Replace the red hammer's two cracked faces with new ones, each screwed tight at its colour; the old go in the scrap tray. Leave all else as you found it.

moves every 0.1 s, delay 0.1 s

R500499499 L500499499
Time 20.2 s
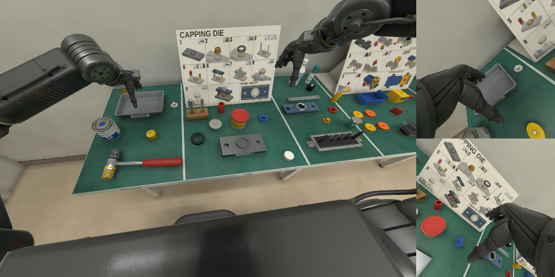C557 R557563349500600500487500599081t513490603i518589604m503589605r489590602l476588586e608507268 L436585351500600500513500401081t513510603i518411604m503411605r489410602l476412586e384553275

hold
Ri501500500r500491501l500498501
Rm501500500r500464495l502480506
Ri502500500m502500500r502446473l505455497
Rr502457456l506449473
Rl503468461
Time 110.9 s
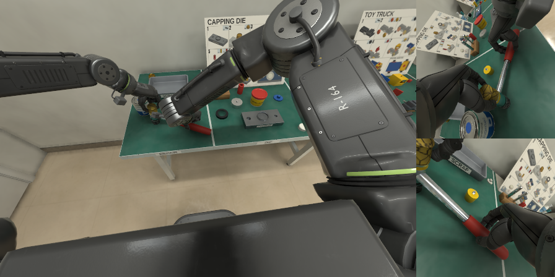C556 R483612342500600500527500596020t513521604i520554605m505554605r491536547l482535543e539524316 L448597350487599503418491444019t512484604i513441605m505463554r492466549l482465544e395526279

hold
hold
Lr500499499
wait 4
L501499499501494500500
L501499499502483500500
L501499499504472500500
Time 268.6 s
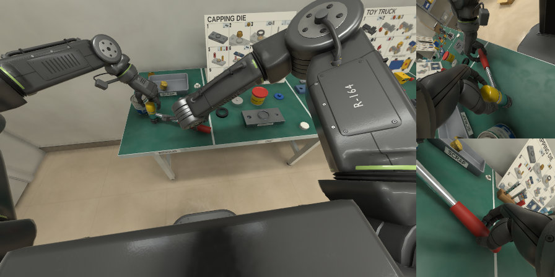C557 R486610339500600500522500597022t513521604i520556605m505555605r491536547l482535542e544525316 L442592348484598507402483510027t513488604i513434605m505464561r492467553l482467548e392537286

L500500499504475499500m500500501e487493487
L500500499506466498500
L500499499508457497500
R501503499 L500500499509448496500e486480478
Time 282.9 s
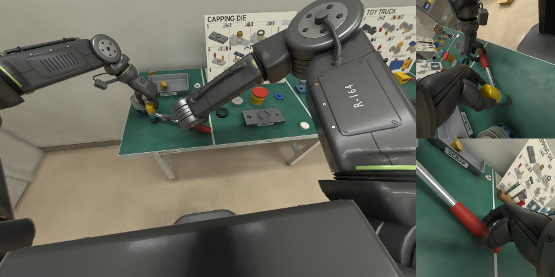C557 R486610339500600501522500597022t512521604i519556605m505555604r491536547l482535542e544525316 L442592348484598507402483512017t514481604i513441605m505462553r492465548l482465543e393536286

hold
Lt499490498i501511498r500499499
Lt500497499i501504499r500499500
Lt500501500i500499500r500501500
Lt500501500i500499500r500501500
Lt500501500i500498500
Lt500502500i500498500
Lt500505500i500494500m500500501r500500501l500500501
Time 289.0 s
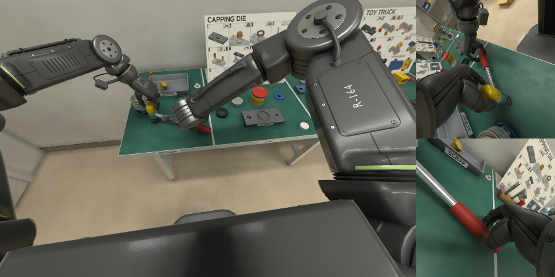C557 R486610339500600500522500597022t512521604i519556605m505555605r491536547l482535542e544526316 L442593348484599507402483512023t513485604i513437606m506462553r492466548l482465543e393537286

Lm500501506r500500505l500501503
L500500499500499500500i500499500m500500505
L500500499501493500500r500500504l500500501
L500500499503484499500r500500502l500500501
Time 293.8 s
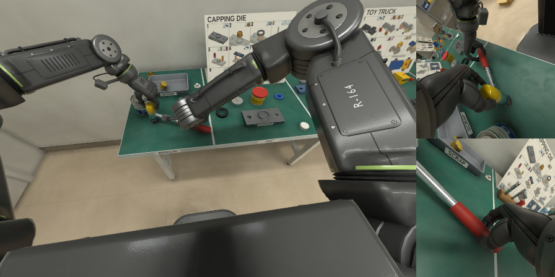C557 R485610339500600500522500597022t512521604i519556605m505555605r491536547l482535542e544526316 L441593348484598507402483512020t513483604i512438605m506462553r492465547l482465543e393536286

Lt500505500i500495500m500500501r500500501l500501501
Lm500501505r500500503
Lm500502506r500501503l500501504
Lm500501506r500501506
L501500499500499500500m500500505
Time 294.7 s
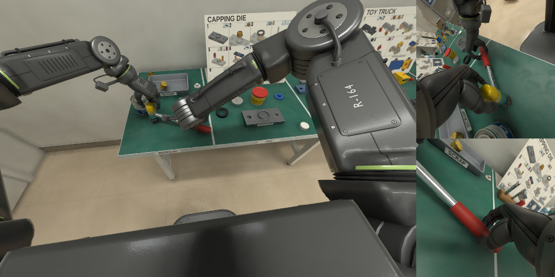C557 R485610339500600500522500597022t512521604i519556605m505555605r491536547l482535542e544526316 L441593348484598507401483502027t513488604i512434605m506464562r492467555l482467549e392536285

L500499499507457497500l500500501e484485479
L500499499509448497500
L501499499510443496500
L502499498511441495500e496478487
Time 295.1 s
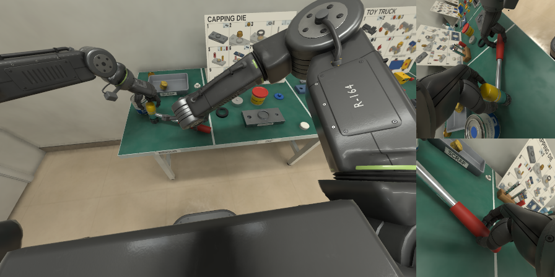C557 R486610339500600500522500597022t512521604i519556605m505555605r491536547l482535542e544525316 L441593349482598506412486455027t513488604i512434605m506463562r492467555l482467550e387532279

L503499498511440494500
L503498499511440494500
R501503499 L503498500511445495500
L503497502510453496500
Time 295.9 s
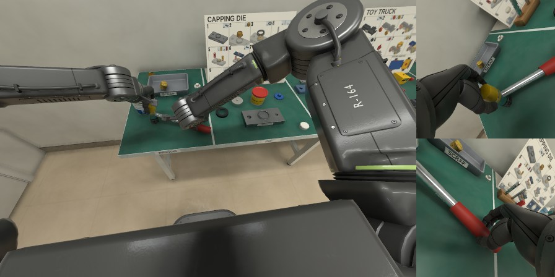C557 R485610339500600500522500597022t512521604i519556605m505555605r491536547l482535542e544526317 L441593349484598507489505401027t513488604i512434605m506463562r492467555l482467550e388526279

L501500499t500495500i501505500
Li500505500
Lt500496500i500505500
Lt500496500i500505500
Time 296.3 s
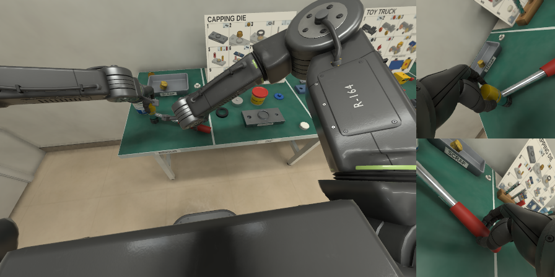C557 R485610339500600500522500597022t512521604i519556605m505555605r491536547l482535542e544526317 L441593349484598507491506401020t513484604i513438605m506463562r492467555l482467550e389526279

Li500501500
L501499500500502500500t500499500i500503500
L501499500498511501500t500494499i501508498m500500499r500499499l500500499
L501500499496522502500t501489498i502513497m500500497r500500497l500500498
L501500499494535502500t501487497i502514496l501500498
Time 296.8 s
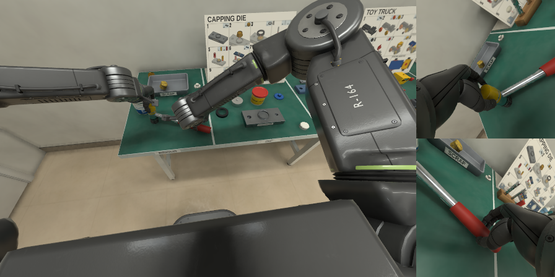C557 R485610339500600500522500597022t512521604i519556605m505555605r491536547l482535542e544526317 L442593349483598507488505401018t513482604i513440606m506464562r492466555l482467550e388526279

L500499499492545503500t500488498i501512498m500500497l501500498
L500499500492551503500t500493499i501507499m500500497r500500498l501500498
L500499500492553503500t500492498i501509498r500500498l500500498
L500499501492554503500t500491498i502511498m500500497r500500498l500500498
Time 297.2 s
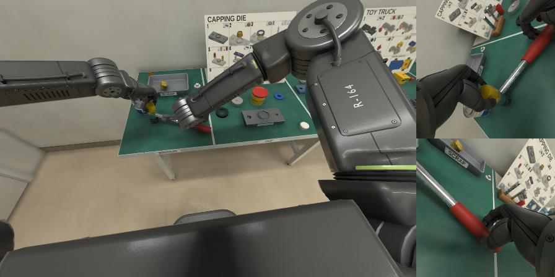C557 R486610339500600501522499597022t512521604i519556605m505555605r491536547l482535542e544526317 L442593349483598506448496415017t514481604i512441605m506463558r492467552l483467547e386526276

R501503499 L501499501492554502500t499489498i502512497r500500498l500500498
L501499500491555502500t499488498i502514497m500500498r500500498e510521519
L501499499491555502500t498488497i502515496m500500498l500499499
R501502499 L501499499491550502500m500499498r499499498l500499499
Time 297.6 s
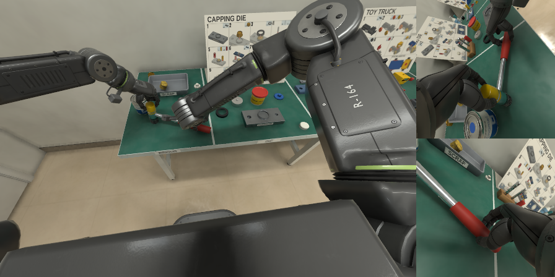C557 R485610339500600501522499597022t512521604i519556605m505555605r491536547l482535542e544526317 L441593349482598507410487458016t515481604i513440605m506463555r492467550l483467545e386532278

L502499499493543502500
L502499499495529501500l500499499
hold
Lt499492498i501510498r500499499l500499499
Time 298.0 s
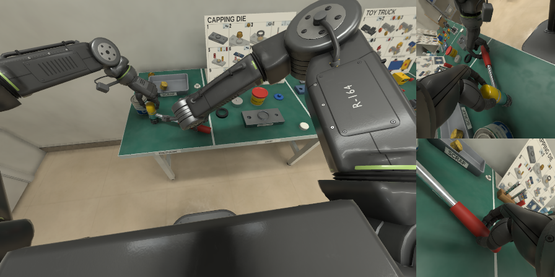C557 R485611339500600500522500597022t512521604i519556605m505555605r491536547l482535542e544526316 L441593349484598507402483506017t514481604i513441605m506462553r492466548l482466544e392537285

R501503499 Lt499495499i501506499
Lm500500501r500499501l500500501
R501502499 Lm500500502
Lt499496499i500505499m500500501
Lt500498500i500502500r500500499l500500499
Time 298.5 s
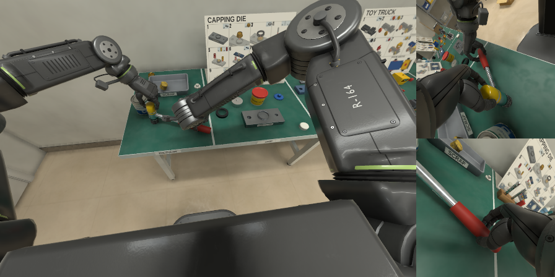C557 R486611339500600500522500597022t512521604i519556605m505555605r491536547l482535542e544526317 L442593348484598507402483511018t513482604i513441605m506462554r492465548l482465544e393537286

R501503499 Lt500501500i500499500m500500499
Lt500501500i500499500
R501502499 Lt500502500i500498500m500500499
Lt500502500i500497500
Lt500505500i500494500m500500501r500501501l500500501
R501503499 Lt499504500m500501504l501502502
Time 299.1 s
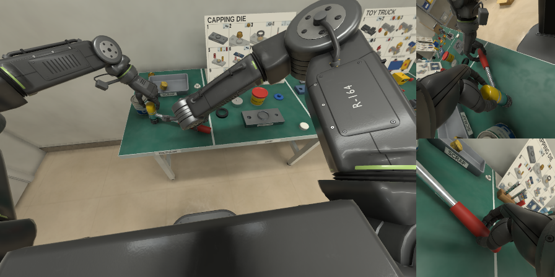C557 R485611339500600500522500597022t512521604i519556605m505555605r491536547l482535542e544526317 L442593348484598507402483511022t513485604i513438606m506462553r492465547l482465543e393537286

Lm500501506r500501505l501501504
R501502499t503518495m499493498 Lm500501506
L500500499500499500500m499500505l500500502
L500500499501493500500r500500502l500500501
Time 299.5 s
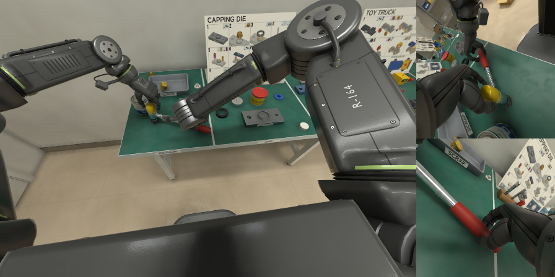C557 R485611339500600500522500597022t512521604i519556605m505555605r491536547l482535542e544526317 L442593348484598507402483511027t513488604i513433605m506464560r492466552l482467547e393537286

R501503499 L500500499502485499500r500500502l500500501e493495492
L500500499504475499500m500500501l500500501
R501502499 L500500499506466498500r500500502l500500501
L500499500508456497500r500500502l500501502
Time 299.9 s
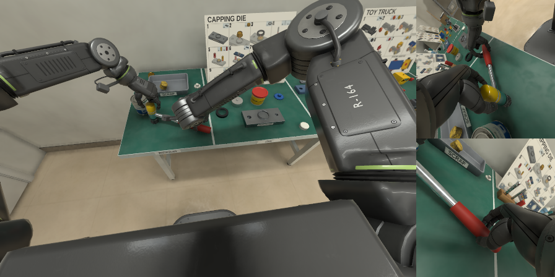C557 R485610339500600500522500597022t512521604i519556605m505555605r491536547l482535542e544526317 L441593348483598506402484494027t513488604i513433605m505464562r492466554l482467548e391536284

L501499500509448496500e486478478
L501499499510443496500
L502499498510441495500e496477487
L502499498511440495500
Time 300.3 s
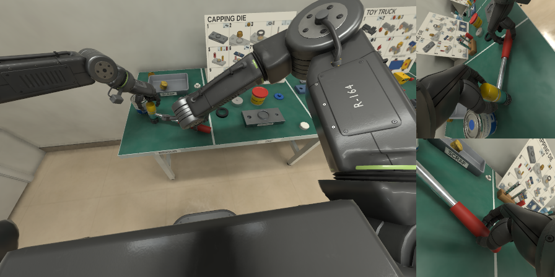C557 R486610339500600500522500597022t512521604i519556605m505555605r491536547l482535542e544526317 L441593349481598506420488441027t513488604i513433605m505464562r492466556l482468550e386529277

L503499499512441494500
L503498500512446495500
L503497501511453496500
L502497501508468497500
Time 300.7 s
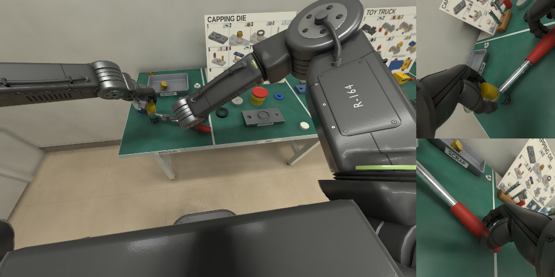C557 R485610339500600500522500597022t512521604i519556605m505555605r491536547l482535542e544526317 L441593349483598506469500405027t513488604i513433605m505464562r492466556l482468550e387526276

hold
hold
L501500500500497500500t500497500i500503500
Lt500495500i500505500
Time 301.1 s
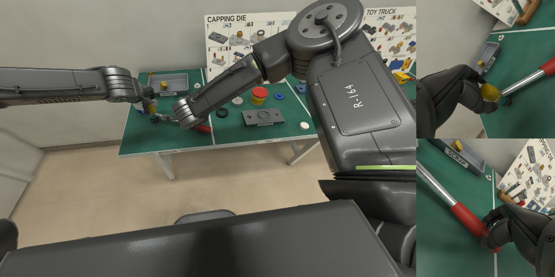C557 R485610339500600500522500597022t512521604i519556605m505555605r491536547l482535542e544526317 L441593349484598507490506401027t513488604i513433605m505464562r492466556l482468550e388527279

Lt500495500i500505500
L500499499t500495500i500505500
L500499499t500496500i500506500
Lt500496500i500506500
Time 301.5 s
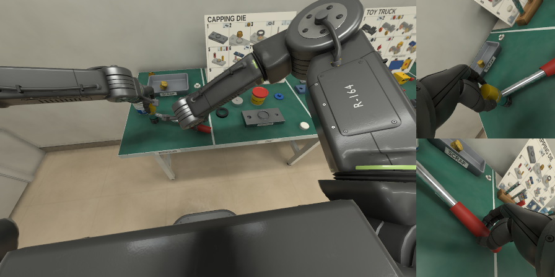C557 R485610339500600500522500597022t512521604i519556605m505555605r491536547l482535542e544526317 L441593349484598507490505401019t513483604i513439606m505464562r492466556l482468550e389527279

Lt500500499i500502500
Lt500495499i500506498m500500499r500500499
Lt500489498i501511497m500500497r500500497l501499498
Lt501486497i502514496
L501499499500502500500m500500497
L501499499498511501500t501486497i502514497m500500497r500500498l500500498
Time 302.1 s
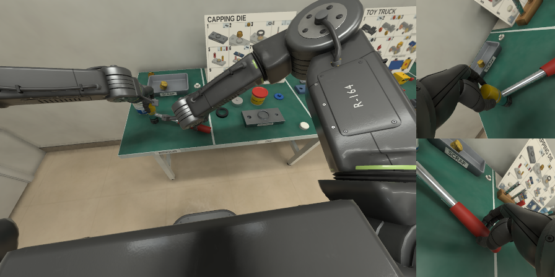C557 R485610339500600500522500597022t512521604i519556605m505555605r491536547l482535542e544526317 L441593349484598507490505401017t513481604i513441605m505464560r492466553l483467548e388526279

L501499499496522502500t501487497r500500498
Rt501518495 L501500499494535503500m500500497r500500498l500500498e493497490
L501500499493545503500
L501500500492551503500m500500498r500500498l500500498
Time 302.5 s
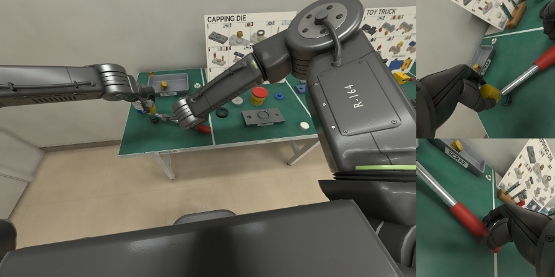C557 R485610339500600500522500597022t512521604i519556605m505555605r491536547l482535542e544526317 L441593349483598506472501404016t513481604i513440605m505463557r492466551l482467546e387526277

L500499501492553503500m500500498r500500498
L501499501492554503500
L501499501492555503500
L501499500491555502500t499488497m500499499r500499499l500499499
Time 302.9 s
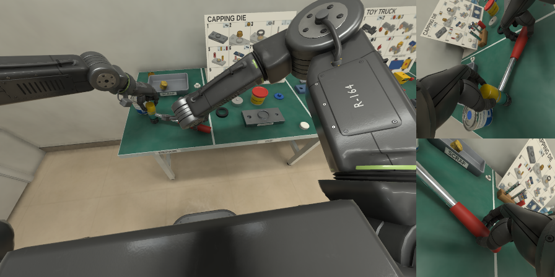C557 R485610339500600501522499597022t512521604i519556605m505555605r491536547l482535542e544526317 L441593349482598506426491434016t514481604i513440605m505463554r492466549l482467544e386527276

L501499499491555502500e516521524
L501499498491550502500
L502500498493543502500
L502500499495529501500i502515496r500499499l500499499
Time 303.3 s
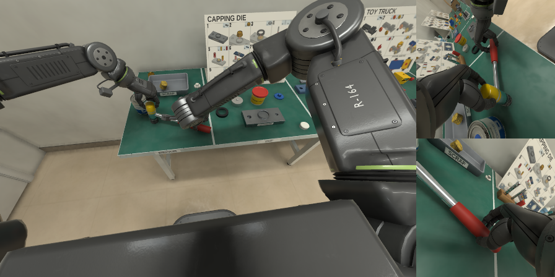C557 R485610339500600500522500597022t512521604i519556605m505555605r491536547l482535542e544525317 L441593349483598507402484486016t514480604i513440606m505463553r492466548l482466543e389534282

L502500499497516501500
L501499499
hold
hold
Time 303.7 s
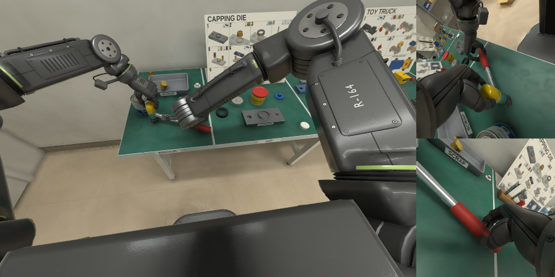C557 R485610339500600500522500597022t512521604i519556605m505555605r491536547l482535542e544525316 L441593348484598507402483511017t513481604i513441605m505462553r492465547l482465543e393536286

hold
Lt500490498i501510498r500499500
Lt500497499i500504499
Lt500501500i500499500r500501500
Lt500501500i500499500r500501500
Lt500502500i500498500
Lt500502500i500498500
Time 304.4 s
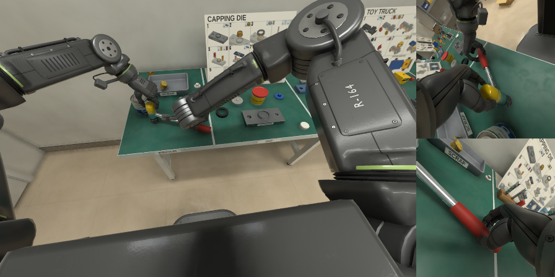C557 R485610339500600500522500597022t512521604i519556605m505555605r491536547l482535542e544525316 L441593348484598507402483512020t513483604i512439605m505462553r492465547l482465542e393536286

Lt500505500i500494500m500500501r500500501l500500501
Lm500501505r500502502l501502502
Li500497500m500501506r500501505l500501503
Lm500501506r500501504l501502503
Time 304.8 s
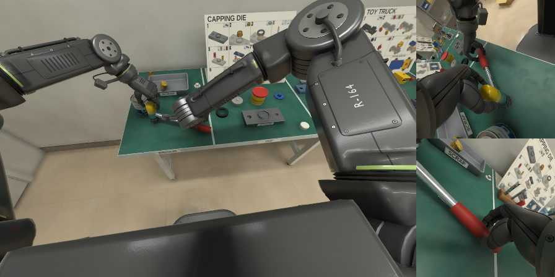C557 R485610339500600500522500597022t512521604i519556605m505555605r491536547l482535542e544525316 L441593348484598507402483512026t513487604i512434605m505463556r492466549l482466544e393536286

L501500499500499500500m500500504l500501504
L501500499501493499500m500500503r500500502
L501500499503484499500l500500503
L501500500505475498500r500500502e487492487
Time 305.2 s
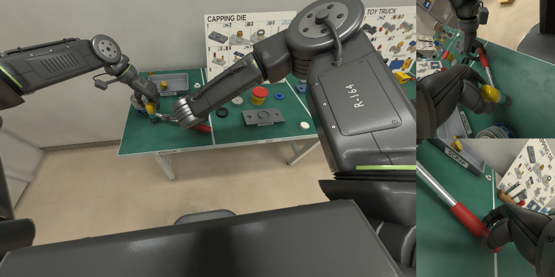C557 R485610339500600500522500597022t512521604i519556605m505555605r491536547l482535542e544525316 L441593348484598506402483508027t513488604i512434605m505464561r492467553l482467548e393536286

L501499500506466498500
L501499500507457497500r499500502l500500501
L500499499509448497500
R501503499 L501499499510443496500e492473481
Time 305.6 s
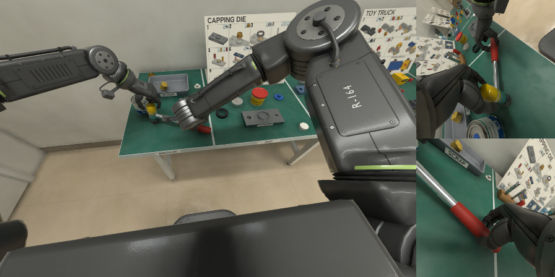C557 R485611339500600500522500597022t512521604i519556605m505555605r491536547l482535542e544526317 L441594349482598506406485470027t513488604i512434605m505464562r492467555l482467550e388534281

L502498498511440495500e496478486
L503498498511440494500
L503498499511440494500
R501502499 L503498500511445495500
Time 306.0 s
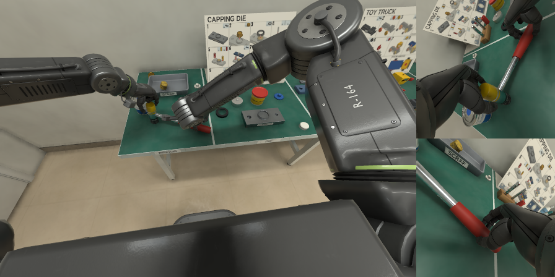C557 R485610339500600500522500597022t512521604i519556605m505555605r491536547l482535542e544526317 L441594349482598505443494418027t513488604i512434605m505464562r491467555l482467550e386527276

L502497501511453496500
L502497501508468497500
L501498501505482499500
hold
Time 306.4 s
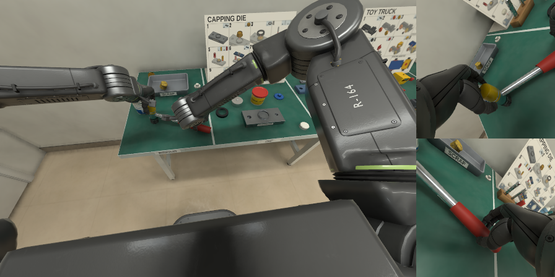C557 R485610339500600500522500597022t512521604i519556605m505555605r491536547l482535542e544526317 L441593349484598507487504401027t513488604i512434605m505464562r491467555l482467550e388526278

Lt500497500i500503500
Lt500495500i500505500
Li500506500
Lt500496500i500506500
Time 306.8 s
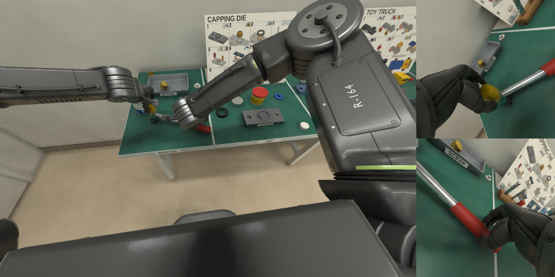C557 R485610339500600500522500597022t512521604i519556605m505555605r491536547l482535542e544526317 L441593349484598507491506401022t513485604i512437605m505464562r491467555l482467550e388527279

Lt500496500i500506500
Li500501500
L501500499500502500500t500499500i501504499
L501500499498511501500t500494499i501509498m500500499r500499499l500500499
L501500499496522501500t501489498i502514497m500500497r500500497l501500498
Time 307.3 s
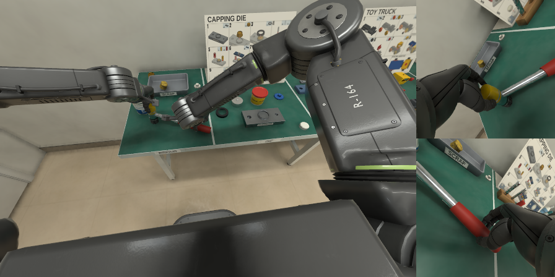C557 R485610339500600500522500597022t512521604i519556605m505555605r491536547l482535542e544526317 L441593349483598507490506401018t513483604i512439606m505464562r491467555l482467550e388527279

L501500499494535502500t501487497i502515496e492497490
L500499499492545503500t501487497m500500497r500500498l501500498
L501499499492551503500m500500497r500500498l501500498
L500499500492553503500r500500498
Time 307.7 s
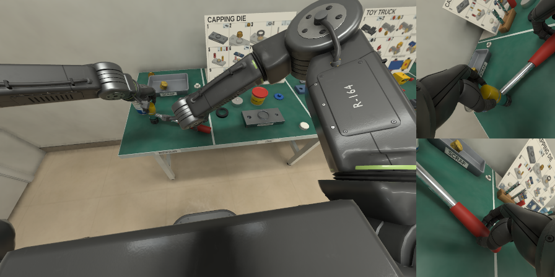C557 R485610339500600501522500597022t512521604i519556605m505555605r491536547l482535542e544526317 L442593349483598506460499408017t513482604i512441605m505464559r491466553l483467548e386526276

L500499501492554503500m500500497r500500498l500500498
L500499501492554503500
L501499500491555503500t499487497m500500498r500500498l500500498
L501499499491555502500
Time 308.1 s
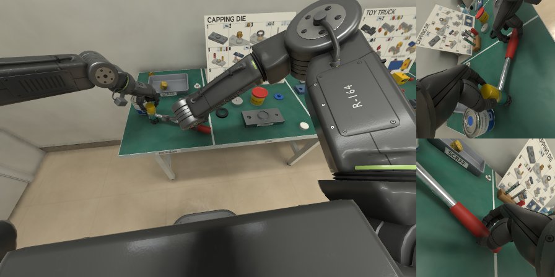C557 R485610339500600501522499597022t512521604i519556605m505555605r491536547l482535542e544526317 L441593349482598506417489445016t515481604i512441605m505464555r492467551l482467546e386530277

L501499499491550502500m500499498r500499498l500499498
L501499499492543501500e522512524
L501499499495529501500
Lt498489498i502515497m500499499r500499499l500499499
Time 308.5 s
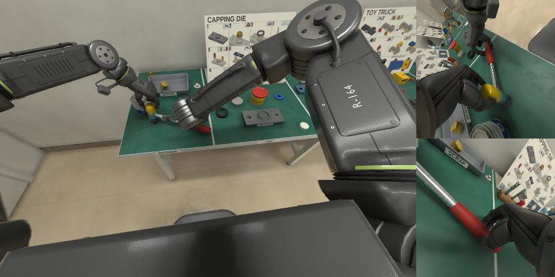C557 R485610339500600501522500597022t512521604i519556605m505555605r491536547l482535542e544526317 L441593348483598507401483497017t514481604i512441605m505463553r492466548l482466544e390536284

hold
hold
hold
hold
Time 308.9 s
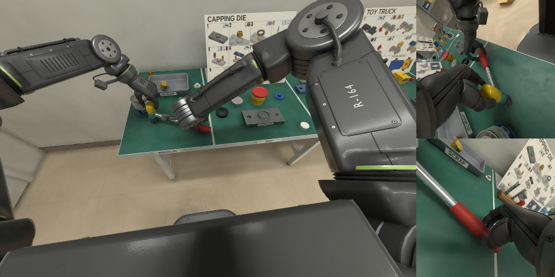C557 R485610339500600500522500597022t512521604i519556605m505555605r491536547l482535542e544526316 L441593348484598507402483511017t513481604i512441606m505462552r492465548l482465543e393536286

Lt499491498i502512497r500499499
Lt500497499i501504499r500499500
Lt500501500i500499500r500501500
Lt500501500i500499500r500501500
Lt500502500i500499500
Lt500503500i500498500
Lt500506500i500494500m500501502r500500501l500500501
Lt499504500i500494500m500501505r500501503l501502502
Li500496500m500502506l500501504
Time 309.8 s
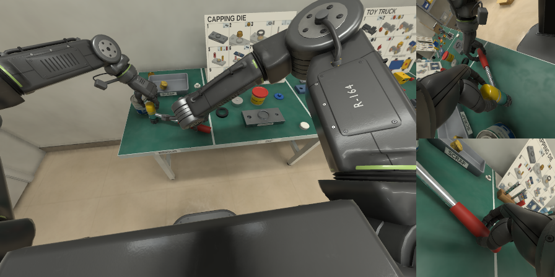C557 R485610339500600500522500597022t512521604i519556605m505555605r491536547l482535542e544526316 L441593348484598507402483511024t513485604i512436606m505462553r492465547l482465543e393536286

Lm500501506r500501505l500501503
L501500499500499500500i501500500m500500505r500500504
L501500499501493500500l500500503
L501500499502485499500i500501500r500500503
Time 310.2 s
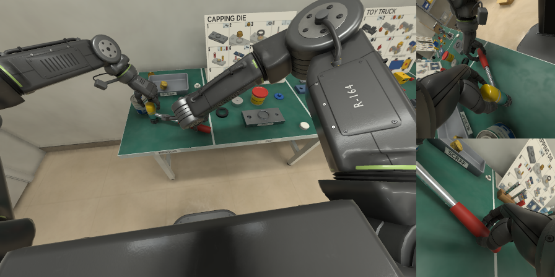C557 R485610339500600500522500597022t512521604i519556605m505555605r491536547l482535542e544526316 L441593348484598507402483511027t513488604i512433606m505464560r492467553l482467547e393536286

L501500499504475498500m500500501r500500502
L501499499506466498500l501500502
L501499500508456497500e484484479
L501499499509448497500
